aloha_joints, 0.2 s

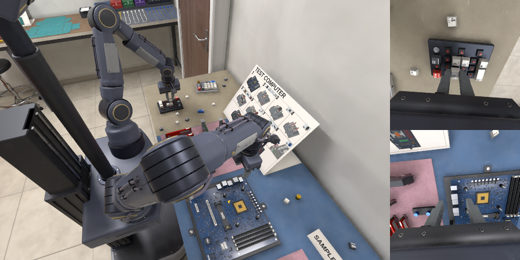R joints 11 26 25 98 -33 66 29, 461 -198 132, 0 0 -100, -2 -100 0, 47. L joints 26 11 4 123 -46 42 -79, 328 386 53, 0 19 -98, -100 2 0, 18. Torso joints 505. Base. Camera 189 -512 770, 20 64 -74, 95 -32 -2
[0.452, 0.201, 0.063, 2.153, -0.805, 0.736, -1.384, 0.16, 0.191, 0.456, 0.429, 1.714, -0.580, 1.153, 0.500, 0.42, 0.505, 0.000, 0.000, 0.000]

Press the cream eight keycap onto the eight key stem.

[0.452, 0.216, 0.056, 2.157, -0.821, 0.720, -1.365, 0.14, 0.191, 0.456, 0.429, 1.714, -0.580, 1.153, 0.500, 0.42, 0.505, 0.000, 0.000, 0.000]
